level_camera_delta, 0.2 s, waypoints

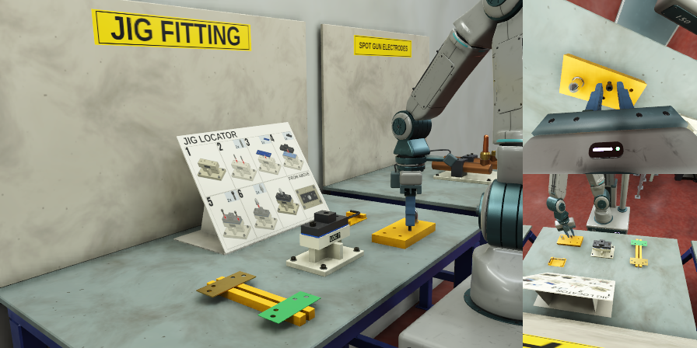R 343 326 1097, 1 100 0, -29 0 -96, 25. Camera 376, -1 18 98, 100 4 0

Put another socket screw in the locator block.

R500501500500500500475
